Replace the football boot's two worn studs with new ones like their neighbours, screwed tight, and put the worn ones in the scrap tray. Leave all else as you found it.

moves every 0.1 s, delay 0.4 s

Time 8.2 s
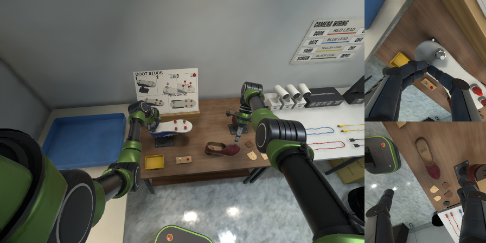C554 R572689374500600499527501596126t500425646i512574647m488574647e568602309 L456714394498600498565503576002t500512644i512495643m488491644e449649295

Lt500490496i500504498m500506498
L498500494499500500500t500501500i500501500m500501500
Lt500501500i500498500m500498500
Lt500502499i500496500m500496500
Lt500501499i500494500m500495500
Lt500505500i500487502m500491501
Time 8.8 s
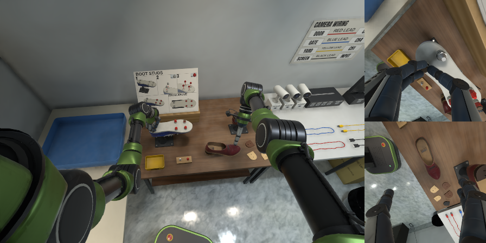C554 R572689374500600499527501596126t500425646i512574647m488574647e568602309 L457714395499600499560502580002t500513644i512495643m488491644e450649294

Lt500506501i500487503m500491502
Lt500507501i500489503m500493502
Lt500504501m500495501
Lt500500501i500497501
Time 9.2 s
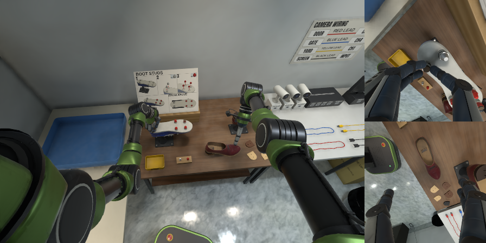C554 R573689374500600499527501596126t500425646i512574647m488574647e568602310 L456714394499600498560502580011t500518644i512493643m488488644e450650294

L501498499t500499500i500498500
L501497499
L501496499500512501500i500499500
L500495499499535501500
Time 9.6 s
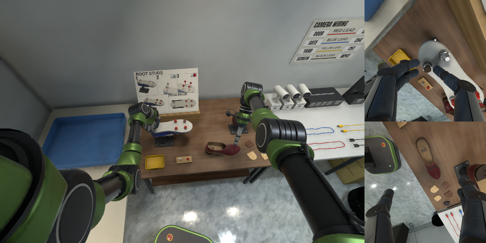C554 R573689374500600499527501596126t500425646i512574647m488574647e568602310 L456714394499600498560502580029t500525645i512479646m488479646e450650294

L500494500499555502500
R500498496 L500493501499568502500
L501493501499573502500
L501494500499574501500
L502495499499574501500
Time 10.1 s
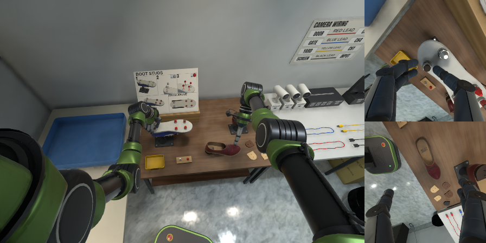C554 R573689374500600499527501596126t500425646i512574647m488574647e568602310 L456714394498600498565503576029t500524645i512478646m488478646e450649296

L502496499500574500500
L502497498499575500500
L502498498499575500500
L502498497499575500500
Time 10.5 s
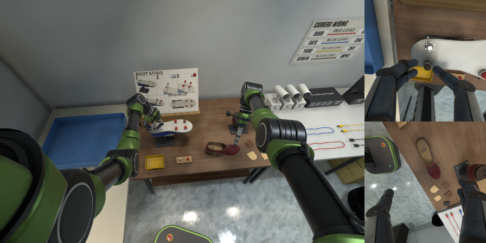C554 R573689374500600499527501596126t500425646i512574647m488574647e568602310 L456712394493600500599507512029t500524645i512478646m488478646e448642308

L501498497499574500500
L502497496499574500500
L502497496499574501500
L502498496499575501500
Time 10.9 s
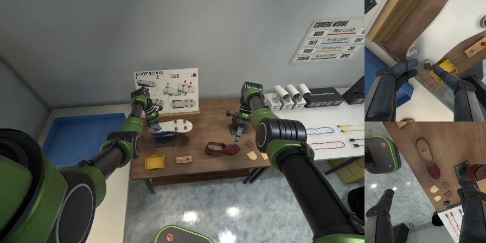C554 R573689374500600499527501596126t500425646i512574647m488574647e568602310 L456712395495600506568508427029t500524645i512478646m488478646e450631320

L501498496500575501500
L501498496500575501500
L500498497500575502500
L500498497500575502500
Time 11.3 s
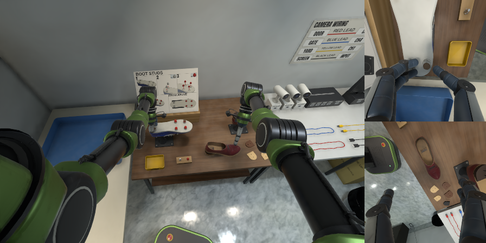C554 R573689374500600499527501596126t500425646i512574647m488574647e568602310 L457712395501600508491508401029t500524645i512478646m488478646e454626325

L500498497500575503500
L500499497501574503500
L500499497501574504500
L499501497502574504500
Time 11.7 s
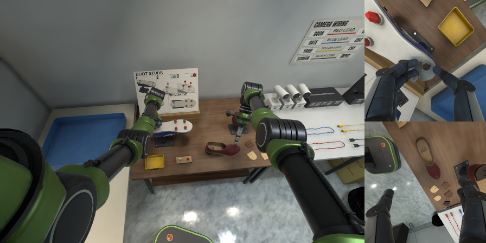C554 R572689374500600499527501596126t500425646i512574647m488574647e568602310 L457712394507600505420508441029t500524645i512478646m488478646e458633318

L500502497503575503500
L499504497503574502500
L499504498503573501500
L499504499503561500500
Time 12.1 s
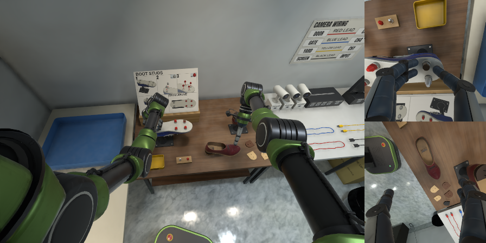C554 R572689374500600499527501596126t500425646i512574647m488574647e568602310 L457712394507600499401507510029t500524645i512478646m488478646e459643306

L499502500503540500500
hold
hold
hold
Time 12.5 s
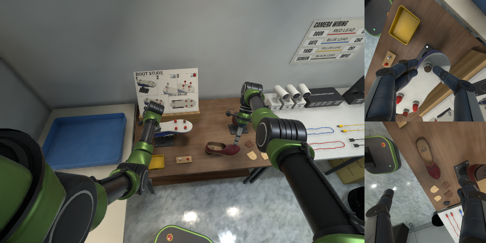C554 R573689374500600499527501596126t500425646i512574647m488574647e568602310 L457713393502600496441505581029t500524645i512478646m488478646e456650294

hold
hold
Lt500497500i500502500m500502500
L500499500t500496500i500504500m500504500
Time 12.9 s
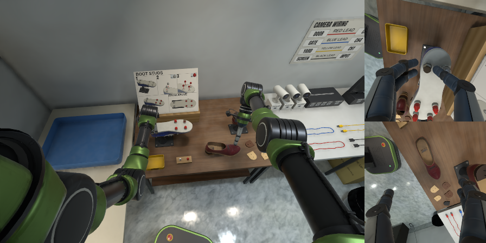C554 R573689374500600499527501596126t500425646i512574647m488574647e568602310 L457714394500600498481502598029t500524645i512478646m488478646e454651291

Lt500496500
L500500500500499500500t500496500i500504500m500504500
L501500500t500496500i500504500m500504500
Lt500496500i500504500m500504500
Lt500501500i500504500m500504500
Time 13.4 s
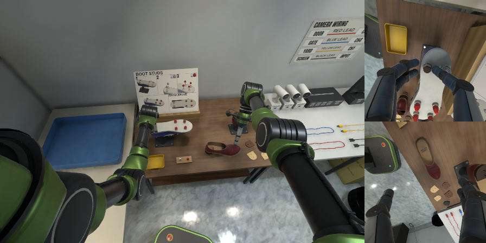C554 R573689374500600499527501596126t500425646i512574647m488574647e568602310 L457714394500600498482502598024t500521645i512480646m488480646e454651291

L500499499i500504500m500504500
Li500504500m500504500
L499499498500497500500i500504500m500504500
L500499498500479500500i500504500m500504500
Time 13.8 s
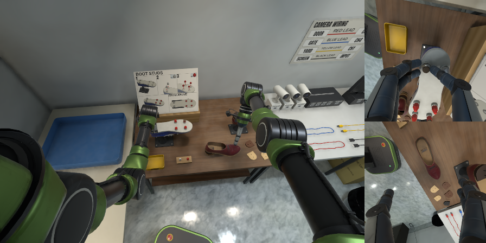C554 R573689374500600499527501596126t500425646i512574647m488574647e568602310 L457714394500600498481502598016t500517646i512485646m488484646e454651291

L500499498499458500500i500504500m500504500
L501499500499440500500i500504500m500499500
L501499501499431500500i500504500
L500499502500427499500t500497499i500501499m500502499
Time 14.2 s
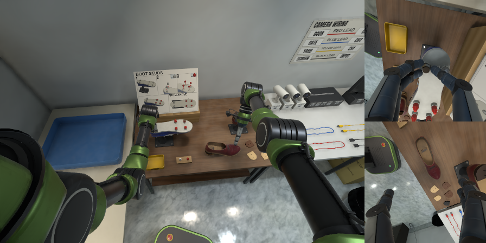C554 R573689374500600499527501596126t500425646i512574647m488574647e568602310 L456714394501600498479502598013t500519645i512489646m488489646e454651291

L500499502500425499500t500492497i500503498m500506498
L499498501500424499500t500488496i500506497m500510497
L499498500499424499500t500489496i500507497m500511496
L499497500500424499500m500512496
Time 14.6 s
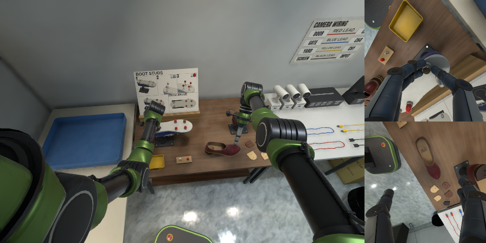C554 R573689374500600499527501596126t500425646i512574647m488574647e568602310 L457715394504600497425505566012t500520645i512494646m488489646e457648297

L499497501500424499500i500504498m500513495
L498497502500424500500i500501499
L497496502499424500500i500498500m500513495
L497496501499424500500i500496502m500515494
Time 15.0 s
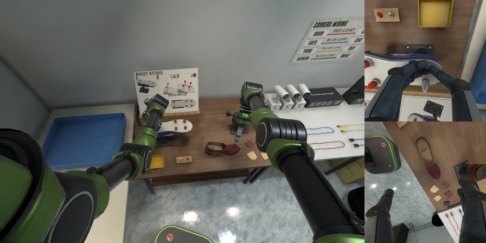C554 R572689374500600499527501596126t500425646i512574647m488574647e568602311 L457715394507600501401507487005t500515644i512497644m488489647e459640310

L496496500500424500500
L497496500500424500500
L496497500500424499500
L496497499500424498500
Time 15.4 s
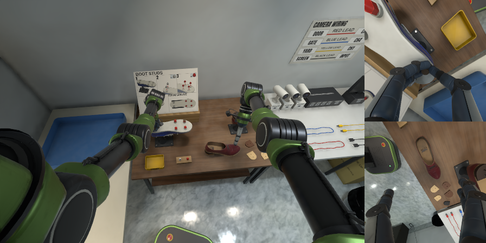C554 R572689374500600500527501596126t500425646i512574647m488574647e568602311 L457715395504600506436508424003t500515644i512501642m488489647e458628324

L496497498500424498500
L497497498501424498500i500495502
L497498497501424498500
L497498497501423498500
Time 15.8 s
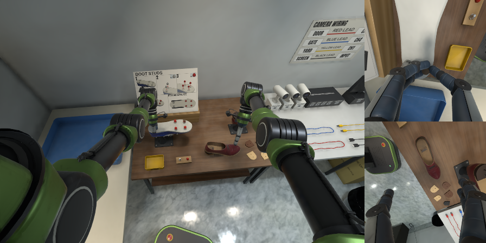C554 R572689374500600499527501596126t500425646i512574647m488574647e567602310 L457715395497600507525508403003t500516644i512501643m488490647e453621329

L497497496500423497500
L498497496501424496500
L498497496502424495500
L499497495503424496500
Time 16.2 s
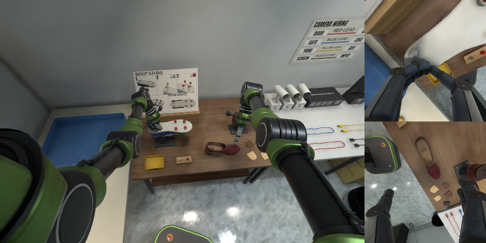C554 R572689374500600499527501596126t500425646i512574647m488574647e568602310 L456715395492600503589508455004t500516644i512500643m488491647e449633318

L500497495503425497500t500490496i500494502m500513493
L501497496503443497500
L502497497503466498500
hold
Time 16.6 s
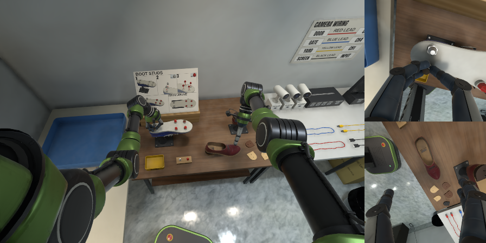C554 R572689374500600499527501596126t500425646i512574647m488574647e568602309 L456715394494600498596507527004t500516644i512500643m488491646e448643304

Li500499501m500512494
hold
Li500503500m500512495
Lt500493498i500501500m500507497
